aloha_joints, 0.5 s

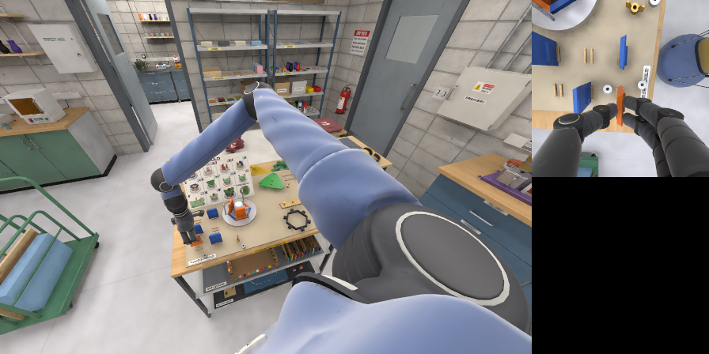R joints 95 26 -123 105 -59 -3 10, 701 -105 985, 0 0 -100, -91 40 0, 5, tips 0 -14 177, 15 12 178, -15 13 178. Torso joints 934. Base. Camera 122 -62 1759, 57 -50 -65, -66 -75 0
[1.662, 0.452, -2.146, 1.825, -1.033, -0.051, 0.181, 0.03, 0.000, -0.014, 0.177, 0.015, 0.012, 0.178, -0.015, 0.013, 0.178, 0.934, 0.000, 0.000, 0.000]

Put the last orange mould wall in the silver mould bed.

[1.780, 0.537, -2.184, 1.887, -1.045, 0.014, -0.129, 0.00, 0.000, -0.001, 0.171, 0.015, 0.001, 0.174, -0.015, 0.003, 0.174, 0.934, 0.000, 0.000, 0.000]
